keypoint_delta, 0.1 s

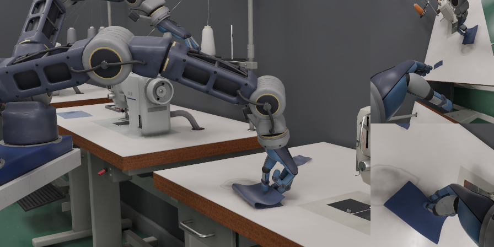R 166 368 1183, -45 88 13, 88 42 22, 0, tips 18 38 103, 18 50 106, 3 49 105, -9 31 49. L -21 114 1518, 0 100 0, -96 0 27, 81, tips 13 10 103, 18 -89 104, 3 -89 105, -11 -90 102. Camera 1149, -1 18 98, 100 3 0

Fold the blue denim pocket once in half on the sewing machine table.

R501499500472487493528513507t493471501i500517498m500516500r499510542 L500500500500500500500500500
